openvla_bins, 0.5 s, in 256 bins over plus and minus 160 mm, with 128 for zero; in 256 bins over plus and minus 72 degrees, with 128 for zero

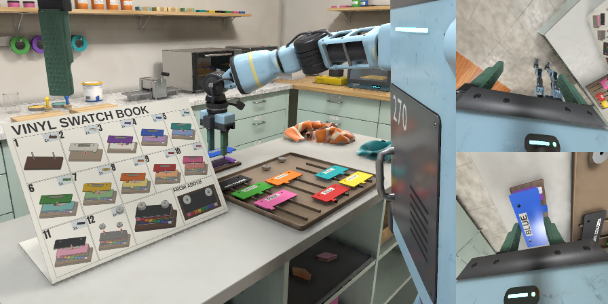R -33 -8 1248, 0 95 31, 70 22 -68, 47. L -166 -46 307, 0 95 31, 19 -30 93, 110. Base. Camera 434, 0 -95 -30

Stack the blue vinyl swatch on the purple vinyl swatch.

129 133 130 128 128 128 86 128 128 128 128 128 128 255 128 128 128
